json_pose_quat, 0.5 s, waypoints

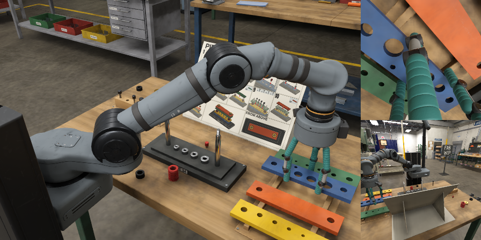R 446 -502 64, 0 0 -100, -100 3 0, 82. Base. Camera -295 -628 686, 69 50 -53, 57 -82 -3
{"arm": {"position": [0.446, -0.502, 0.064], "rotation": [0.001, 0.696, -0.718, 0.002], "gripper": 0.082}, "base": [0.000, 0.000, 0.000]}

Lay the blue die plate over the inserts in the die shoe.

{"arm": {"position": [0.447, -0.461, 0.118], "rotation": [-0.001, 0.696, -0.718, 0.005], "gripper": 0.070}}
